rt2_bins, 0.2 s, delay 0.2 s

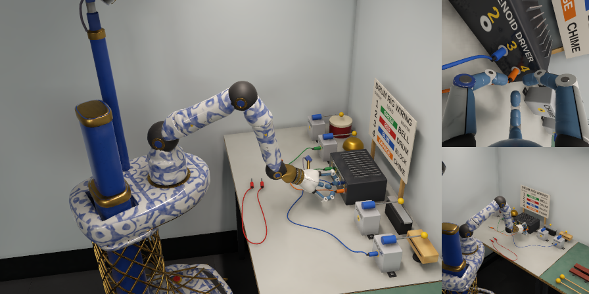R 575 -329 63, 81 -35 -47, -13 -89 43, 28, tips 0 -22 133, 19 11 133, -19 11 133. Base. Camera -485 -1413 1188, 41 75 -53, 86 -51 -6

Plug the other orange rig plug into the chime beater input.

0 125 139 132 130 132 155 205 128 128 128 128 128 128 128 128 128 128 128 128
